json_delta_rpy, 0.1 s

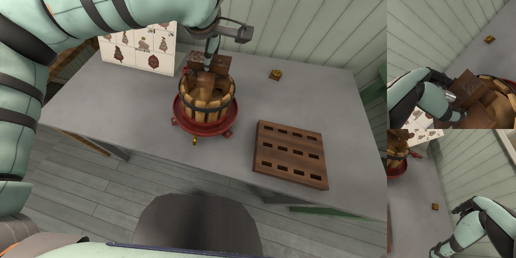R 449 -385 354, 6 -17 -98, 95 33 0, 51, tips 13 -3 105, 13 84 105, 5 37 63. L 514 -11 258, 1 1 -100, -98 21 -1, 40, tips 13 -13 105, 20 -65 106, 6 -65 106. Base. Camera 184 4 499, 46 5 -88, 7 -100 -2

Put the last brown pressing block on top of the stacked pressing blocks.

{"right": {"position": {"x": 16.4, "y": 0.9, "z": -14.8}, "rotation": {"roll": 1.3, "pitch": 0.6, "yaw": -2.8}, "grip": 0.55, "thumb": {"thumb_x": 0.6, "thumb_y": -7.6, "thumb_z": 0.8}, "index": {"index_x": 1.0, "index_y": 2.2, "index_z": 1.2}}, "left": {"position": {"x": 0.1, "y": 0.0, "z": 2.7}, "grip": 0.52, "thumb": {"thumb_x": 0.0, "thumb_y": 1.5, "thumb_z": 0.1}}}
